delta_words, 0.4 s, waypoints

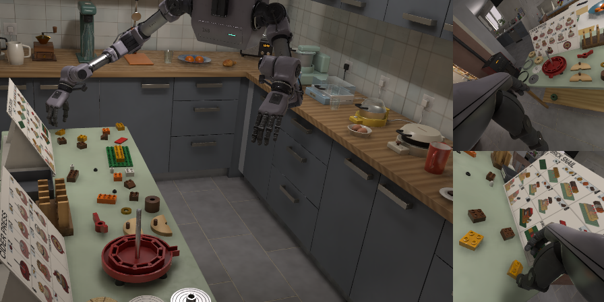R -670 827 2042, 0 100 0, -39 0 -92, 48, tips 14 15 124, 23 79 125, 5 78 125, -11 40 66, -27 38 59. L 176 551 1418, 0 100 0, 43 0 90, 96, tips 15 12 123, 26 -105 124, 5 -106 125, -16 -106 122, -40 -102 103. Base. Camera 1730, 4 40 92, 99 -10 0

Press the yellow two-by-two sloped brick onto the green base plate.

R right 4 down 27 away 2 cw 1 close 8t501510499i499495500m500496499r500500499l500500500 L right 0 B500500500
